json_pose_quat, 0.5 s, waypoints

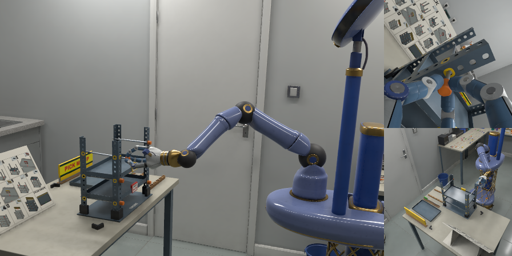R 767 283 278, 99 2 -10, 7 -87 50, 10, tips 0 -15 146, 8 5 145, -13 7 146. Base. Camera 11 1723 738, 31 -93 -20, -94 -33 3
{"arm": {"position": [0.767, 0.283, 0.278], "rotation": [0.167, 0.716, 0.199, 0.648], "gripper": 0.010, "thumb": [0.000, -0.015, 0.146], "index": [0.008, 0.005, 0.145], "middle": [-0.013, 0.007, 0.146]}, "base": [0.000, 0.000, 0.000]}

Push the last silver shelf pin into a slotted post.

{"arm": {"position": [0.779, 0.283, 0.279], "rotation": [0.166, 0.715, 0.200, 0.649], "gripper": 0.009, "thumb": [-0.001, 0.006, 0.134], "index": [-0.011, -0.005, 0.132], "middle": [0.012, -0.014, 0.123]}}
